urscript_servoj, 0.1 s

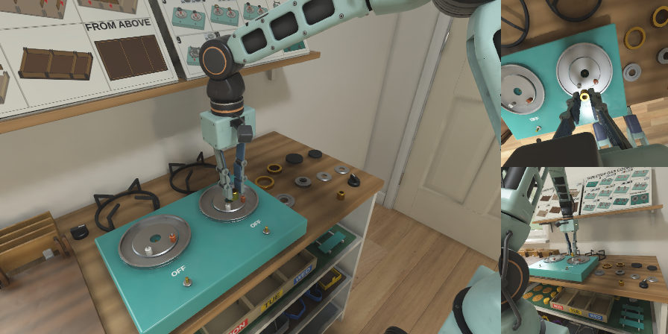R joints 8 29 32 90 -16 66 27, 530 129 911, 0 0 -100, 0 -100 0, 20. Torso joints 231. Base. Camera 101 426 1291, 66 -53 -53, -64 -77 -2
servoj([0.1475, 0.5084, 0.5550, 1.5742, -0.2867, 1.1460, 0.4671])
rq_move(217)
set_torso([0.231])
set_base([0.000, 0.000, 0.0000])

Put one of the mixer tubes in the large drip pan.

servoj([0.0577, 0.5802, 0.5817, 1.4725, -0.3294, 1.1864, 0.5678])
rq_move(255)
